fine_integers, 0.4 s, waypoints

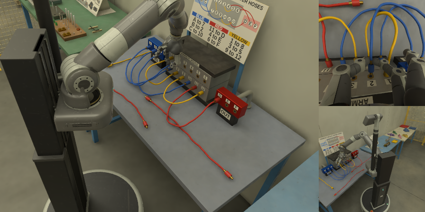R 471 471 161, -6 12 -99, -47 87 13, 4, tips 0 -17 174, 30 95 176, 0 10 174, -30 95 176. Base. Camera 228 -830 1026, 11 73 -67, 99 -11 5
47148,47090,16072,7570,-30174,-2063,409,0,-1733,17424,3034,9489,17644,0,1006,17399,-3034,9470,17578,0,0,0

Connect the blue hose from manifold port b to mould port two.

48022,47679,16145,7532,-30180,-2062,0,0,670,16223,3034,9480,17651,0,-2005,15661,-3034,9477,17571,13,0,-5
